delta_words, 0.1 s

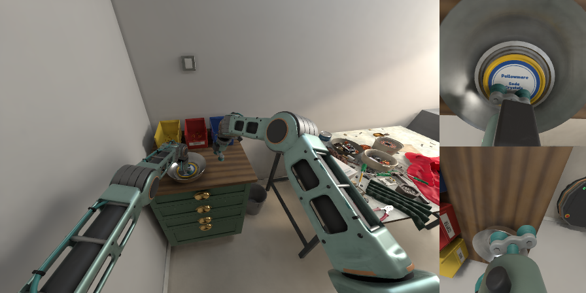R -6 516 597, -22 97 11, 52 21 -83, 40. L -194 632 587, 1 99 16, 100 -1 -4, 0. Camera 1544, 0 61 80, 100 0 0

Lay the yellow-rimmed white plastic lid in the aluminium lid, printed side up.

R down 1 away 1 tipaway 0 L down 2 away 1 tipaway 0 open 40
